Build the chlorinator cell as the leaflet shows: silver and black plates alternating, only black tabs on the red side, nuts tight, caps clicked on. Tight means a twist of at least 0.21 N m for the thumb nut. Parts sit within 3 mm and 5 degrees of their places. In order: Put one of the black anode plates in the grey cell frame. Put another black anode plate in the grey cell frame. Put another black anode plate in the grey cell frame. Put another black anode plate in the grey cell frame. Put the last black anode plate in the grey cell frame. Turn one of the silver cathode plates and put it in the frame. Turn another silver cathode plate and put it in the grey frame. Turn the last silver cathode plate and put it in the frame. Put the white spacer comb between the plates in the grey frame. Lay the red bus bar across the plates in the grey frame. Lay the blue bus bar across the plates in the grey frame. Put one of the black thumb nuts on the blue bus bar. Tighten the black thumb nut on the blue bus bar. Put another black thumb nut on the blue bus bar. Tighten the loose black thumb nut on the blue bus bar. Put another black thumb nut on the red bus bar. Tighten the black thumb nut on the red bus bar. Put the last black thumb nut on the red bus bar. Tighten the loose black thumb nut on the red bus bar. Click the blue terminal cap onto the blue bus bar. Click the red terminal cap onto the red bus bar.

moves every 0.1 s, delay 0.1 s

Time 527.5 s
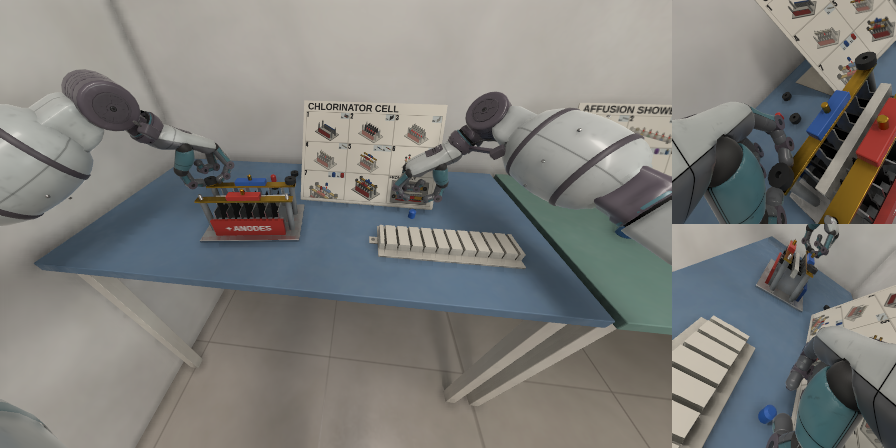C540 R556586381501600500402500517019t525531633i525586635m509554593e620547277 L414573381500600500455500411005t512460634i539425635m509444586e336562276

Lt496503500i503498500
Lt499504499i501497499
L500501500t505505500i496495500
Lt511505500i489494500
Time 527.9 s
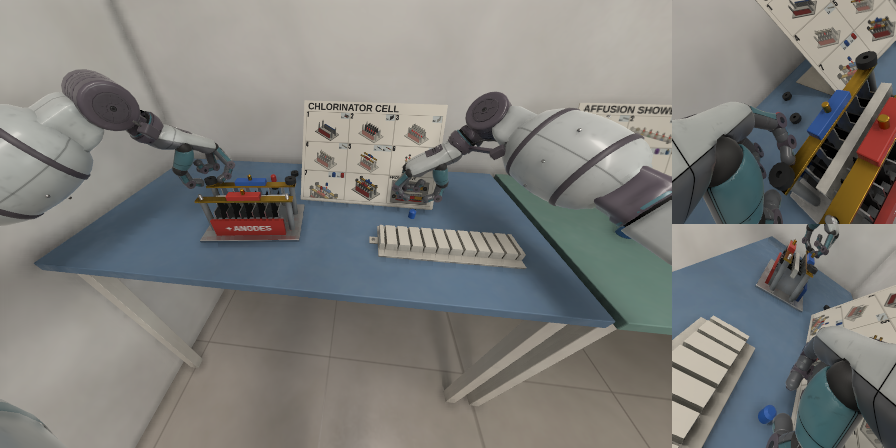C540 R556586380501600500402500517019t525531633i525586635m509554593e620547277 L414573381500600500455500411009t509463633i542423634m509444586e336562276

Lt514504500i486495500
Lt511502500i489498500
Lt507499499i495503499
Lt503495499i499507499
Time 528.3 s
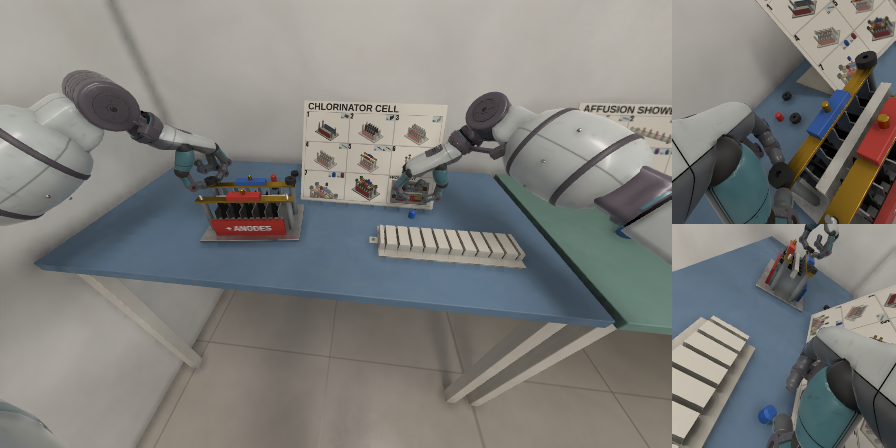C540 R556586381501600500402500517019t525531633i525586635m509554593e620547277 L414573381500600500455500411016t524467633i527417635m509444586e336562276

Lt501492498i500508498
Lt499493499
Lt498494499i502506498
Lt497493498i503506498
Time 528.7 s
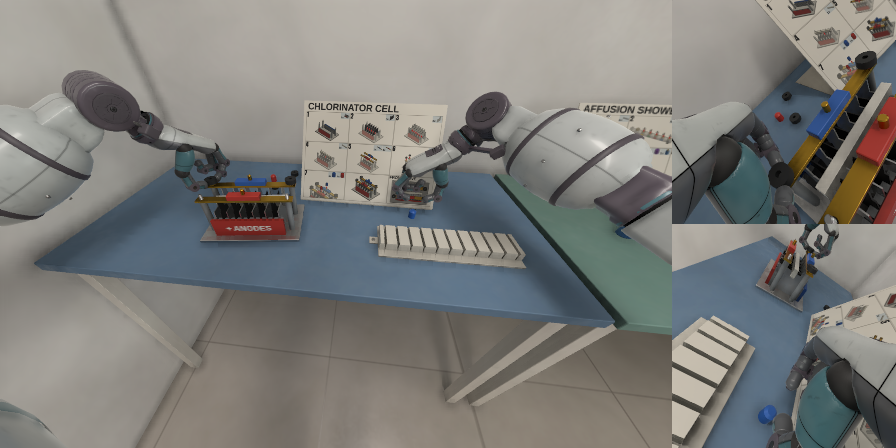C540 R556586381501600500402500517019t525531633i525586635m509554593e620547277 L414573381500600500455500411012t524465633i526421634m509444586e336562276

Lt496493498i505507498
Lt495492498i505507498
Lt495492498i506508498
Lt495491498i504509498
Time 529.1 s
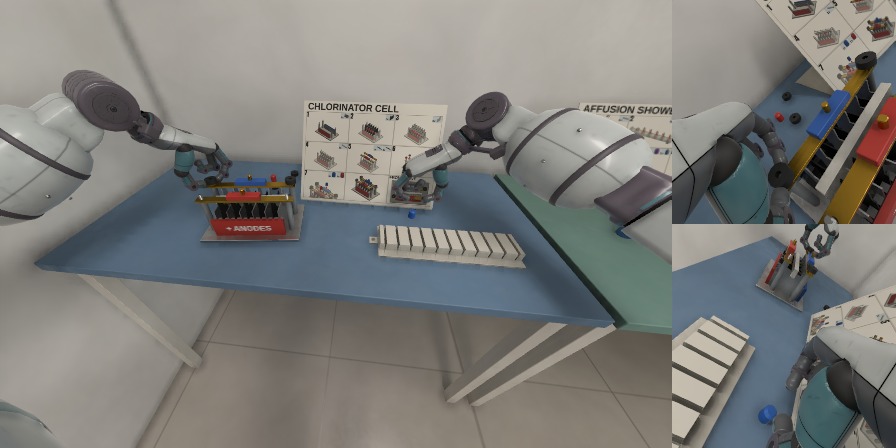C540 R556586381501600500402500517019t525531633i525586635m509554593e620547277 L414573381500600500455500411010t518464633i533422635m509444586e336562276

Lt497491499i503509498
Lt498491499
Lt497498500i503501499
Lt496502499i503498499
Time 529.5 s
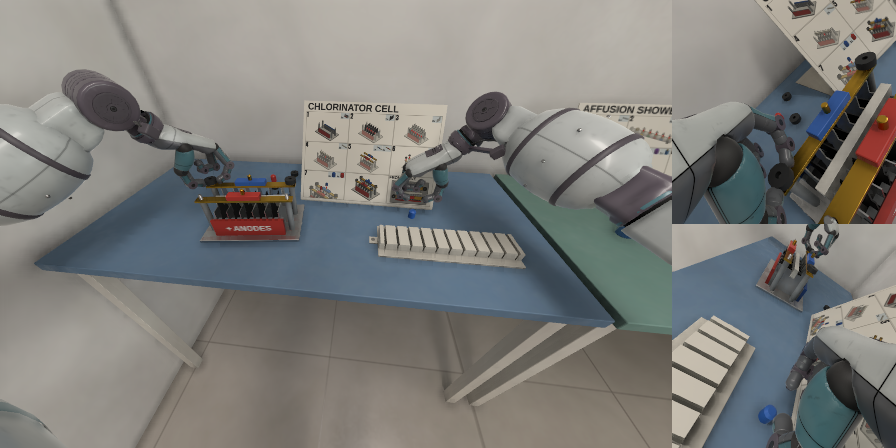C540 R556586381501600500402500517019t525531633i525586635m509554593e620547277 L414573381500600500455500411005t512460634i540425635m509444586e336562276

hold
Lt501504500i498496500
Lt509505500i492494500
Lt514505500i487494500
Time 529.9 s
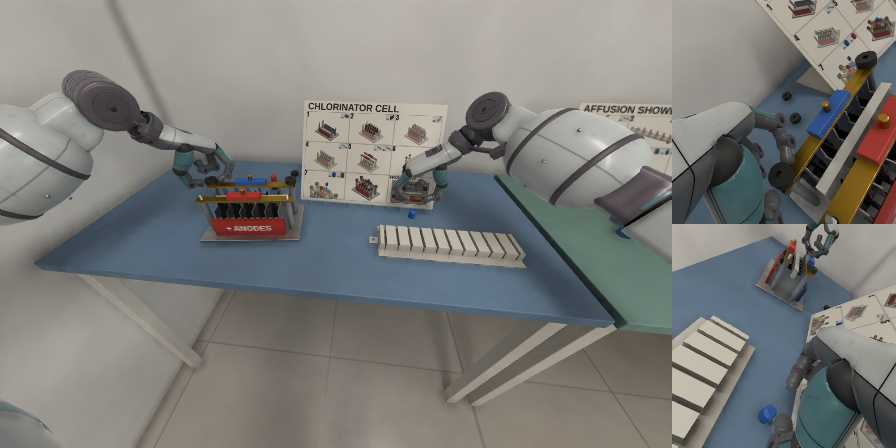C540 R556586380501600500402500517019t525531633i525586635m509554593e620547277 L414573381500600500455500411010t510463633i541422635m509444586e336562276

Lt513504500i487496500
Lt508500500i492501500
Lt504496499i497505499
Lt502493499i500508499
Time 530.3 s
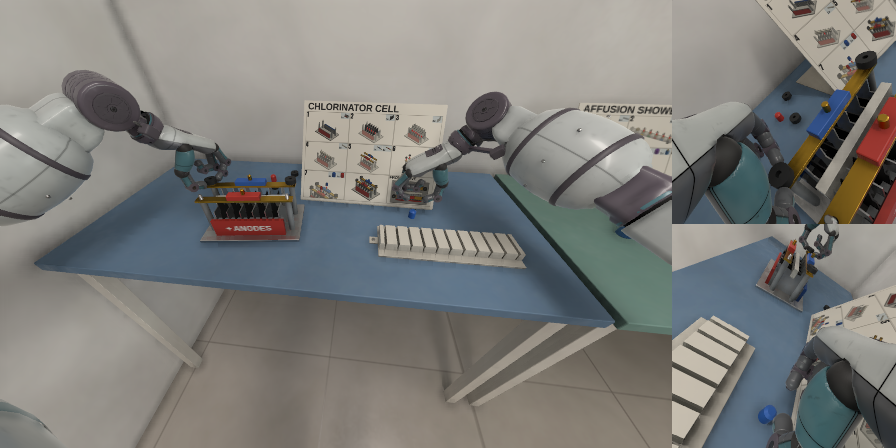C540 R556586381501600500402500517019t525531633i525586635m509554593e620547277 L414573381500600500455500411015t525467633i527418635m509444586e336562276

Lt500493498i501508498
Lt499494499
Lt498494499i503506498
Lt496493498i504507498
Lt495492498i506507498
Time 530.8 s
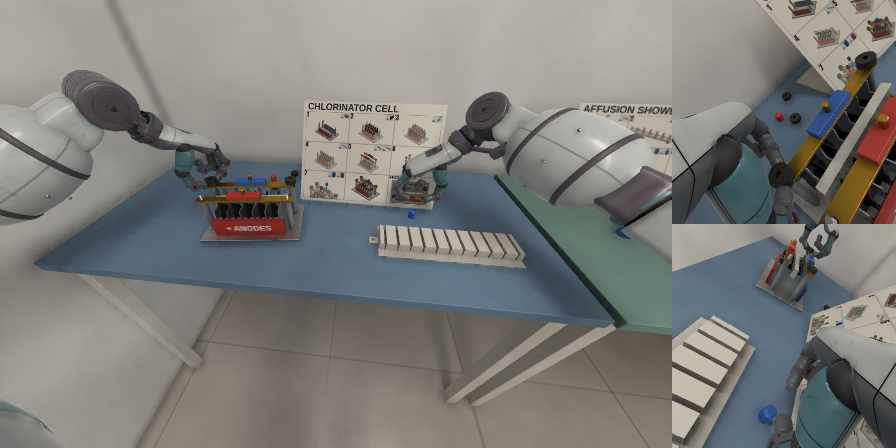C540 R556586381501600500402500517019t525531633i525586635m509554593e620547277 L414573381500600500455500411012t523465634i528421635m509444586e336562276

Lt494492498i505508498
Lt495491498i505509497
Lt496491498i503509497
Lt498491498i502509497
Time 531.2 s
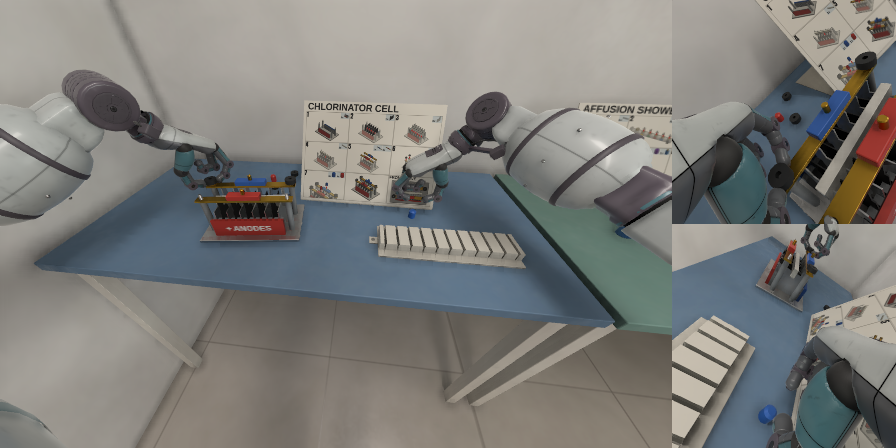C540 R556586381501600500402500517019t525531633i525586635m509554593e620547277 L414573381500600500455500411008t515462634i537423635m509444586e336562276

Lt497497500i502503500
Lt497500500i503500500
Lt496502500i502498500
Lt499504499i500497499
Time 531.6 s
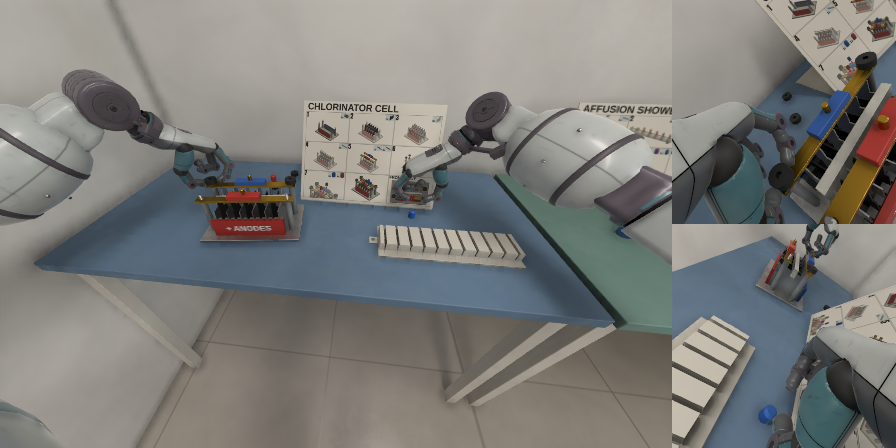C540 R556586381501600500402500517019t525531633i525586635m509554593e620547277 L414573381500600500455500411006t510461634i541425635m509444586e336562276

Lt506505500i494494500
Lt513505500i489494500
Lt515504500i487495500
Lt510501500i490499500
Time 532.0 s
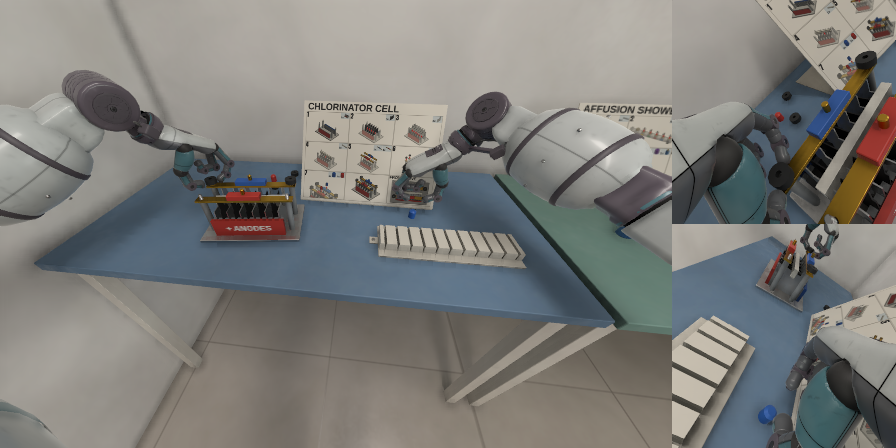C540 R556586380501600500402500517019t525531633i525586635m509554593e620547277 L414573381500600500455500411015t518466633i534418635m509444586e336562276

Lt505498499i495504499
Lt502494499i499508499
Lt501493498i500508498
Lt499493499i501507498
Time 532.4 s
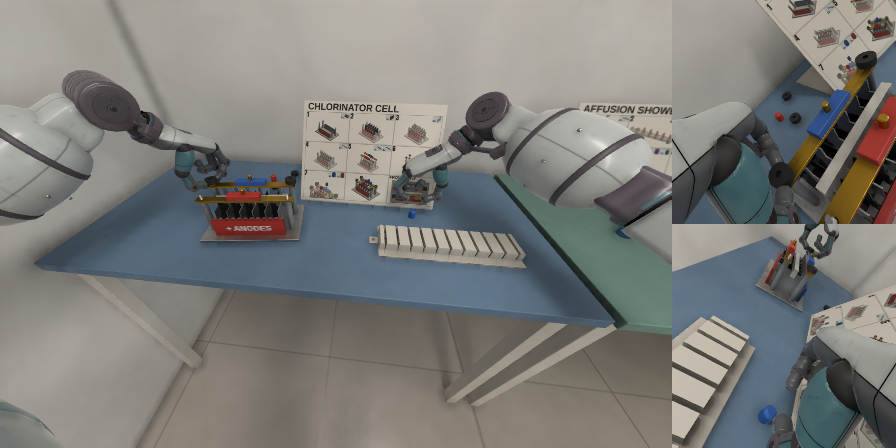C540 R556586380501600500402500517019t525531633i525586635m509554593e620547277 L414573381500600500455500411013t525465633i526421635m509444586e336562276

Li502506498
Lt497494498i503506498
Lt497493498i504507498
Lt496493498i505507498
Lt496492498i505508497
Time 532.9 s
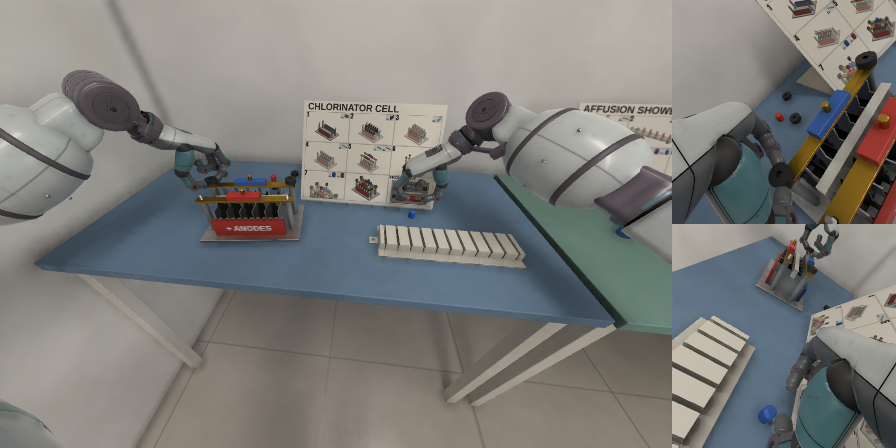C540 R556586381501600500402500517019t525531633i525586635m509554593e620547277 L414573381500600500455500411012t522464633i529421635m509444586e336562276

Lt496492498i504508497
Lt498492498i502508497
hold
Lt498500500i502500499
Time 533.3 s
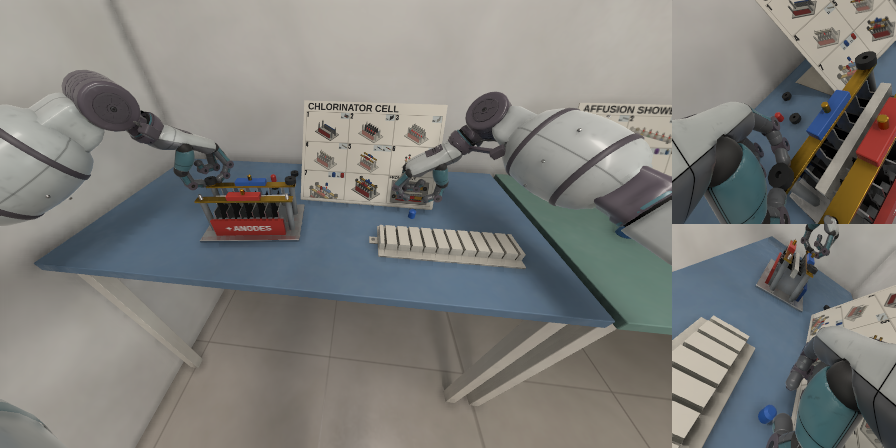C540 R556586381501600500402500517019t525531633i525586635m509554593e620547277 L414573381500600500455500411008t515462633i536423635m509444586e336562276

Lt497503500i503497499
Lt498503500
Lt502503500i497496500
Lt508503500i492496500
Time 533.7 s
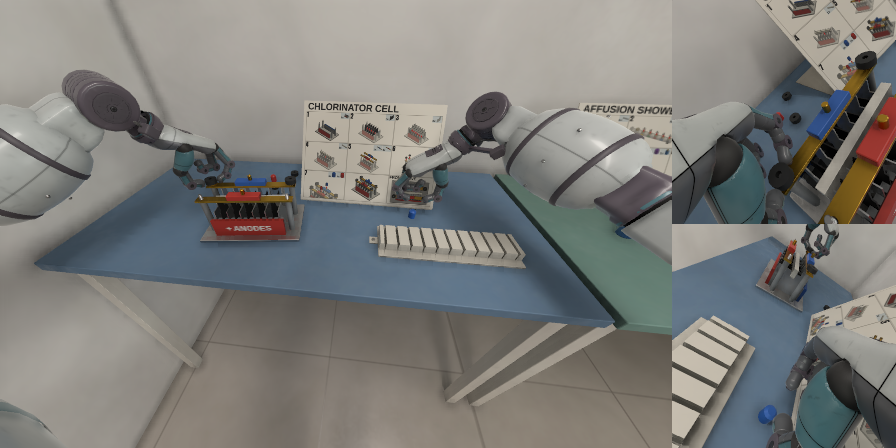C540 R556586381501600500402500517019t525531633i525586635m509554593e620547277 L414573381500600500455500411011t512464633i539421634m509444586e336562276

Lt512503500i489497500
Lt510502500i491499500
Lt506499500i495502500
Lt502495499i498506499
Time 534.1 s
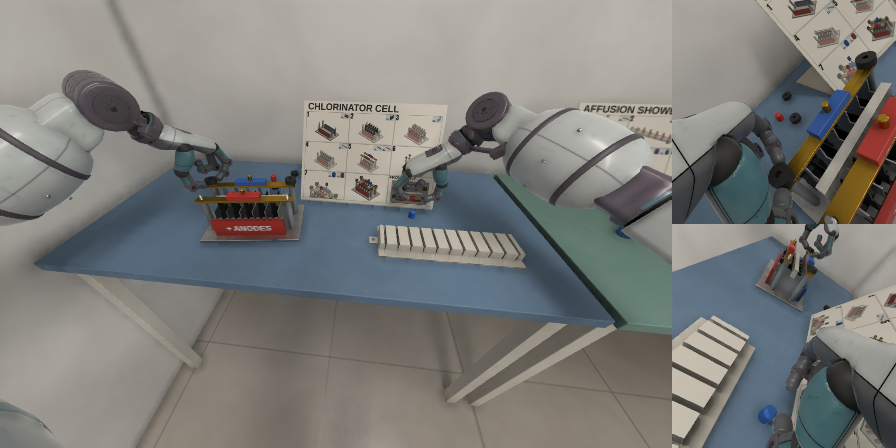C540 R556586381501600500402500517019t525531633i525586635m509554593e620547277 L414573381500600500455500411016t523467633i528417634m509444586e336562276

Lt501493499i500508499
Lt500493499i501507499
Lt499494499
hold
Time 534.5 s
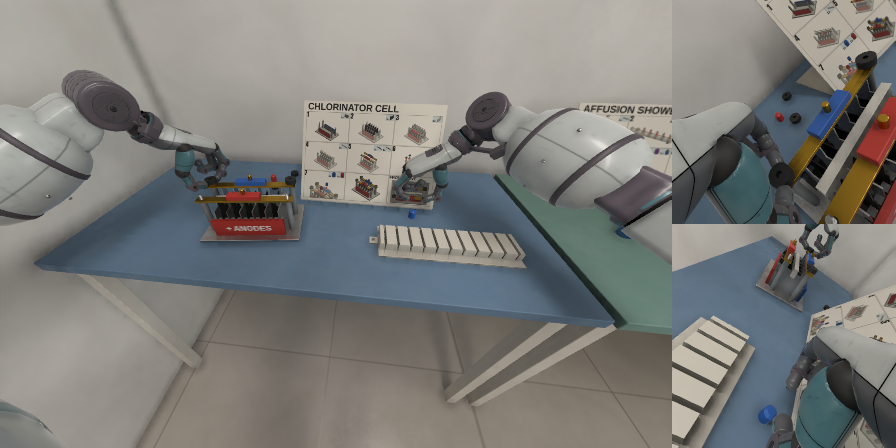C540 R556586381501600500402500517019t525531633i525586635m509554593e620547277 L414573381500600500455500411012t525465634i526421635m509444586e336562276

hold
Lt499494498i502506498
hold
Lt499494498
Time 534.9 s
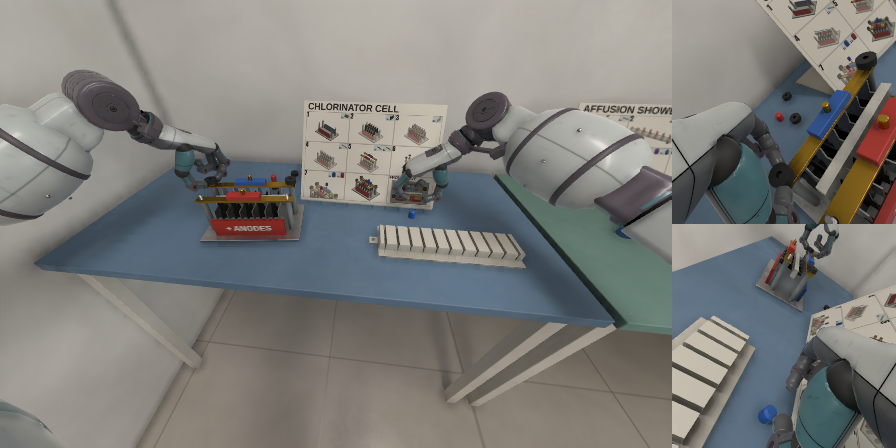C540 R556586381501600500402500517019t525531633i525586635m509554593e620547277 L414573381500600500455500411012t523465634i527421635m509444586e336562276

Lt499494498i502506498
hold
Lt500501500i501501500
Lt500502499i500497499
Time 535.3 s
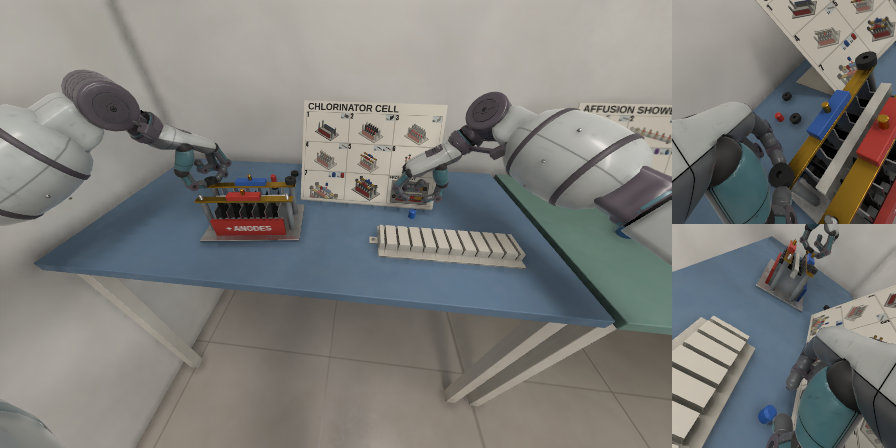C540 R556586381501600500402500517019t525531633i525586635m509554593e620547277 L414573381500600500455500411012t522464634i529421635m509444586e336562276

Lt500503499i500496499
Lt501502500
Lt502501500i499498500
Lt503500500i497499500
Lt503500500
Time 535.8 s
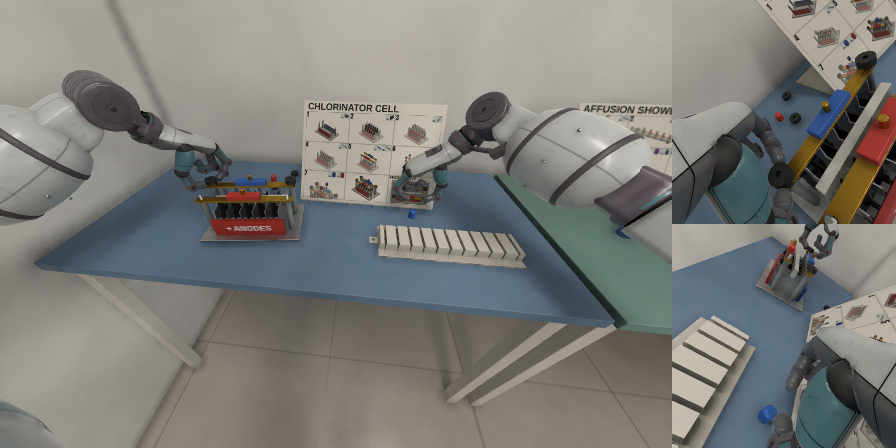C540 R556586381501600500402500517019t525531633i525586635m509554593e620547277 L414573381500600500455500411017t523468633i529417634m509444586e336562276

Lt502499500i498502500
Lt501496499i499505499
Lt501493499i501509499
Lt499492499i501508499
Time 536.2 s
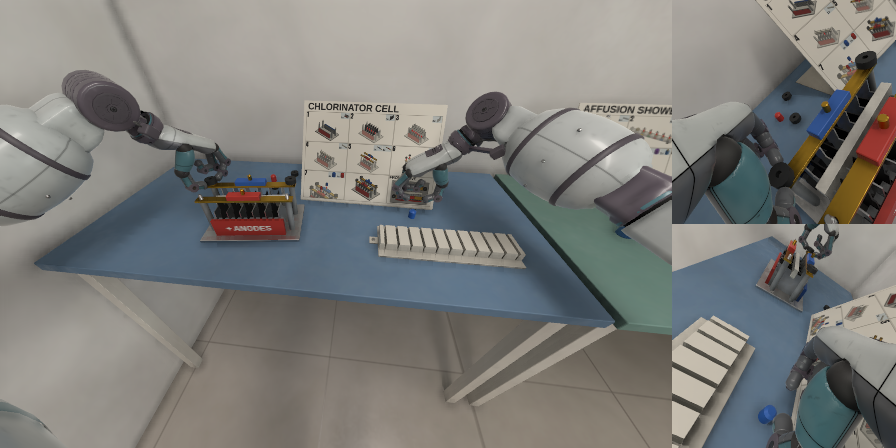C540 R556586381501600500402500517019t525531633i525586635m509554593e620547277 L414573381500600500455500411015t525467633i526418634m509444586e336562276

hold
hold
hold
hold
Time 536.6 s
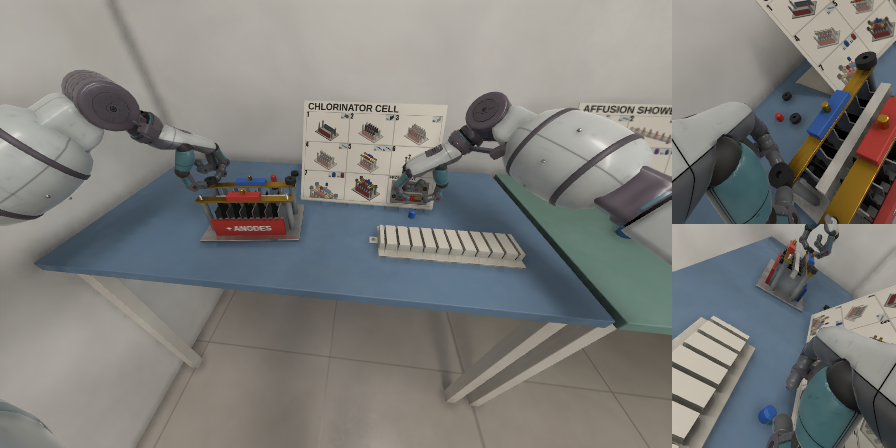C540 R556586381501600500402500517019t525531633i525586635m509554593e620547277 L414573381500600500455500411012t524465634i526421635m509444586e336562276

hold
Li502506498
hold
hold
Lt501494498
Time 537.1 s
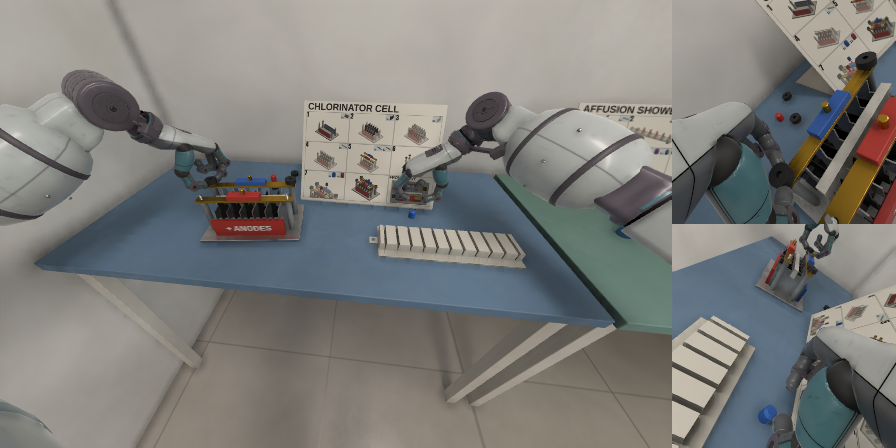C540 R556586381501600500402500517019t525531633i525586635m509554593e620547277 L414573381500600500455500411012t524465634i528421635m509444586e336562276

Lt501497498i500503498
Lt501500499i500498499
Lt500502499i500496499
Lt500502500i500496500
Lt501502500
Li499499500
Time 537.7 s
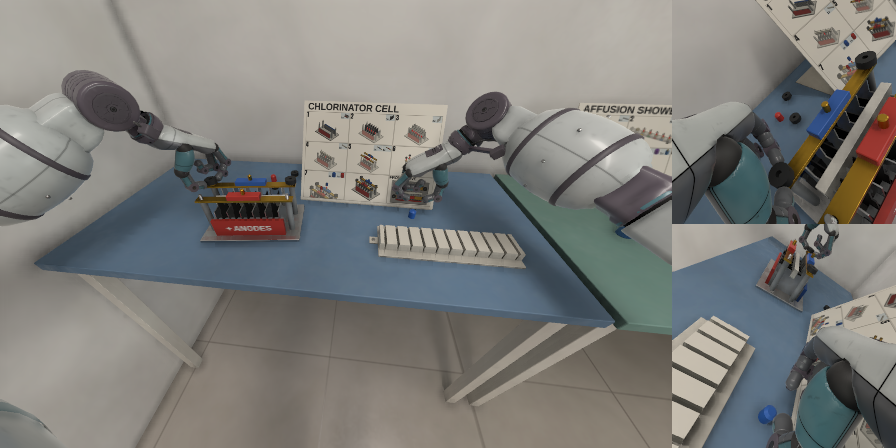C540 R556586381501600500402500517019t525531633i525586635m509554593e620547277 L414573381500600500455500411016t524467633i528418634m509444586e336562276

hold
hold
Lt499500500i499499501m500501504
Lm500501506
Lt499499500m500501506
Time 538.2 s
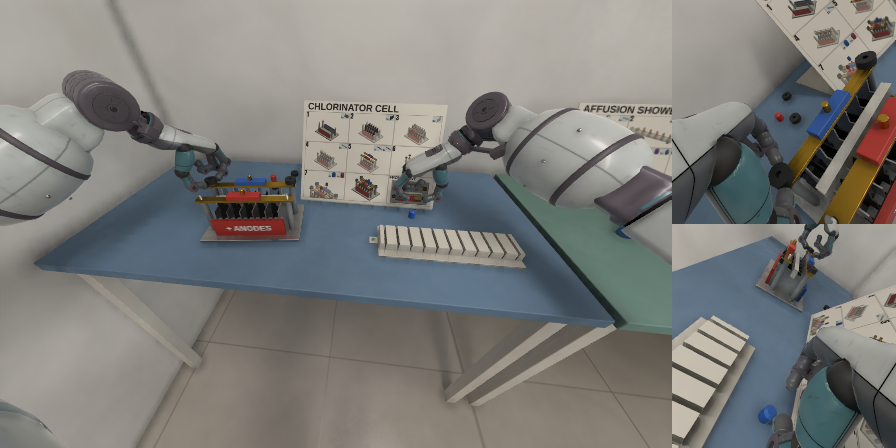C540 R556586381501600500402500517019t525531633i525586635m509554593e620547277 L414573381500600500455500411017t525468633i526416635m509445589e336562276

Lt500496500i500503500
Lt500495500i500505500
Lt500500499
Lt500501499i500505500
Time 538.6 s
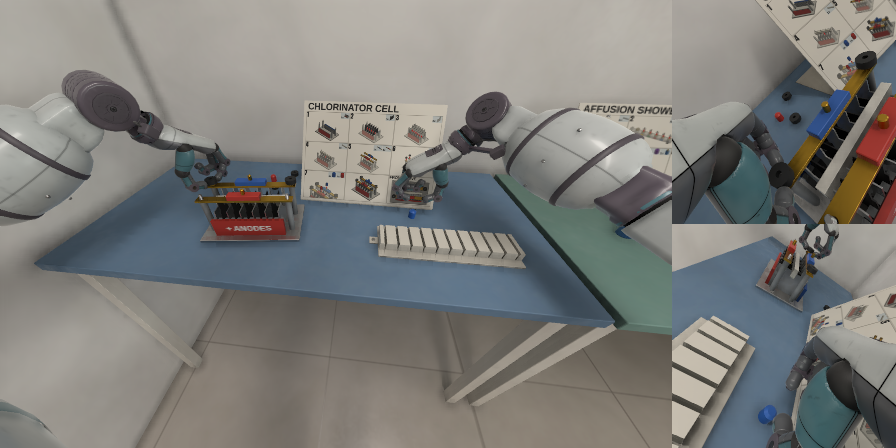C540 R556586381501600500402500517019t525531633i525586635m509554593e620547277 L414573381500600500455500411013t524466634i526419635m509446593e336562276

Lt500500499i500501499
Lt501495498i501503498m500500497
Lt501491498i501506497m500501496
hold
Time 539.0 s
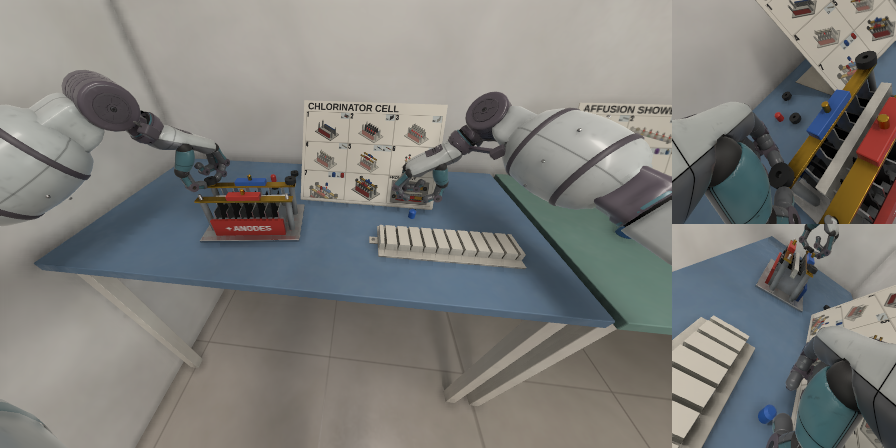C540 R556586380501600500402500517019t525531633i525586635m509554593e620547277 L414573381500600500455500411013t524466633i526421635m509446592e336562276

Lt500492498i501507498m500500496
Lm500500496
Li501508497m500500496
Lt501492497m500500496
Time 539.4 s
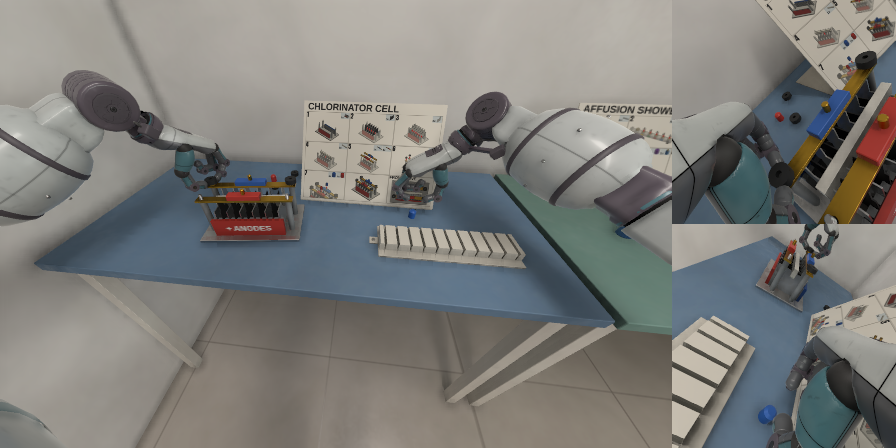C540 R556586381501600500402500517019t525531633i525586635m509554593e620547277 L414573381500600500455500411011t524465633i526421635m509446586e336562276

Lm500500496
hold
Lm500500496
hold
